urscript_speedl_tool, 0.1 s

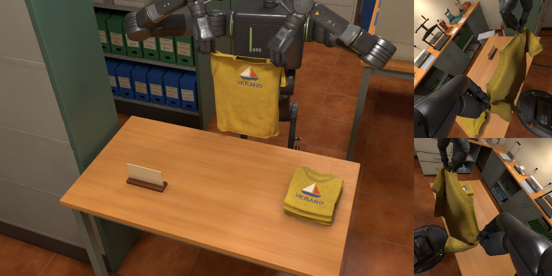R -26 818 1508, 6 98 21, 23 20 -95, 0, tips 13 47 121, 22 49 125, 3 46 124, -13 46 122, -28 49 109. L 216 818 1408, 11 97 19, 81 -20 55, 0, tips 14 -40 124, 22 -51 126, 4 -51 127, -13 -47 122, -28 -49 110. Base. Camera 1260, -3 64 77, 100 5 0

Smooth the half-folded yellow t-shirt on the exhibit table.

speedl(in_tool([0.006, 0.031, 0.110, 0.00, 0.00, 0.00]), a=5) # right
rq_move(255) # right
set_thumb([0.000, 0.000, 0.000]) # right
set_index([0.000, 0.000, 0.000]) # right
set_middle([0.000, 0.000, 0.000]) # right
set_ring([0.000, 0.000, 0.000]) # right
set_little([0.000, 0.000, 0.000]) # right
speedl(in_tool([-0.036, -0.011, 0.111, 0.00, 0.00, 0.00]), a=5) # left
rq_move(255) # left
set_thumb([-0.012, 0.059, 0.060]) # left
set_index([0.005, -0.041, 0.030]) # left
set_middle([-0.007, -0.015, 0.014]) # left
set_ring([0.000, 0.000, 0.000]) # left
set_little([0.000, 0.000, 0.000]) # left
set_base([0.000, 0.000, 0.00])
